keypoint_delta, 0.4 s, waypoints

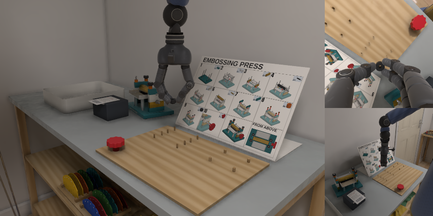R 39 236 892, 0 100 0, -97 0 24, 13, tips 0 -19 177, 15 18 178, -15 17 178. Base. Camera 389, 0 29 96, 100 0 0

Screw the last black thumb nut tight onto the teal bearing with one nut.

R441473634487501511511501491t500507498i500495498m500496498 B500500500
